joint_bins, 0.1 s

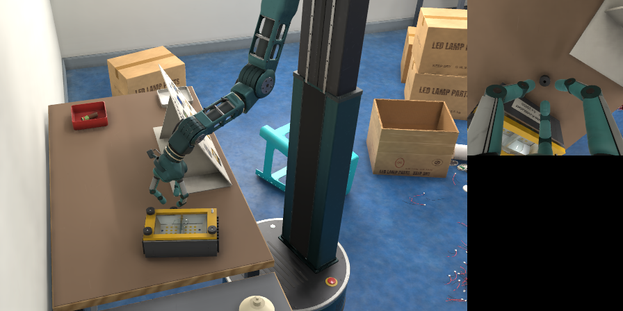R joints -10 13 70 -24 -50 -141, 511 41 58, 0 0 -100, -95 32 0, 40, tips 0 -28 152, 24 14 152, -24 14 152. Torso joints 844. Base. Camera 1058 1179 1117, -45 -67 -58, -83 56 0

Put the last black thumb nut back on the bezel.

128 129 121 126 134 131 68 128 128 128 128 128 128 128 128 128 128 128 128 128
